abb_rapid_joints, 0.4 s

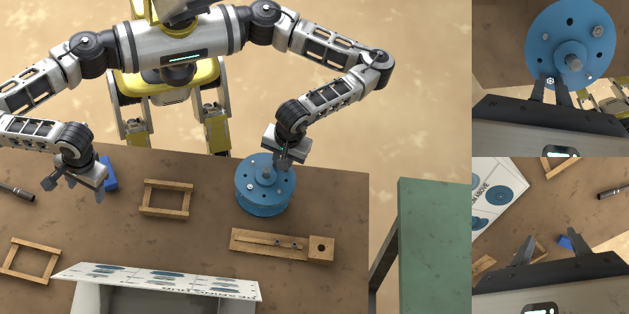R joints 88 67 -64 117 -79 112 -83, 362 -294 961, 0 0 -100, -72 -70 0, 65. L joints 88 51 -77 120 95 -100 28, 371 182 894, -1 0 -100, -66 -75 1, 20. Torso joints 301. Base. Camera 1249 -288 2466, -50 20 -84, 28 96 6
T_ROB_R: MoveAbsJ [88.2,67.2,-64.0,116.9,-79.0,112.1,-82.7], vmax, fine, tool0;
T_ROB_R: g_MoveTo 64.8;
T_ROB_L: MoveAbsJ [87.7,50.7,-77.4,119.7,94.8,-100.2,28.2], vmax, fine, tool0;
T_ROB_L: g_MoveTo 20.1;
Set_torso [300.6];
Set_base [0.0,0.0,0.0];

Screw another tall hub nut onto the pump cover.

T_ROB_R: MoveAbsJ [88.1,67.3,-64.0,117.0,-79.1,111.9,-82.7], vmax, fine, tool0;
T_ROB_L: MoveAbsJ [88.5,51.0,-78.4,119.9,94.8,-99.3,80.3], vmax, fine, tool0;
Set_torso [301.7];
Set_base [-0.2,0.0,0.0];
